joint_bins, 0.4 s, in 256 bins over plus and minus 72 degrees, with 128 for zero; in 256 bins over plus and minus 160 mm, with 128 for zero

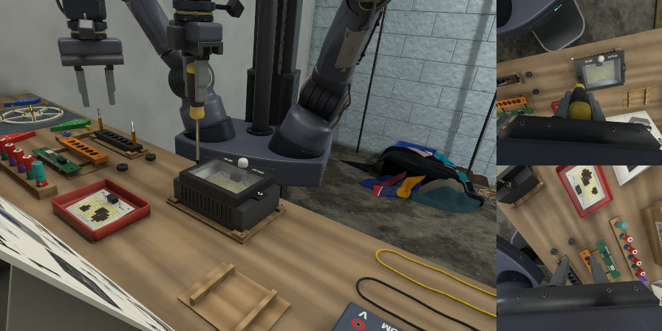R joints 26 16 44 96 -31 81 -22, 425 -228 971, 0 0 -100, 72 -69 0, 39. L joints -8 37 48 78 -39 94 -158, 433 4 1015, 0 0 -100, 58 82 0, 29. Torso joints 404. Base. Camera 978 285 1163, -86 -27 -43, -32 94 5

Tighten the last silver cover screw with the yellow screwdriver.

128 128 128 128 128 128 128 91 130 129 132 128 126 129 110 0 128 128 128 128
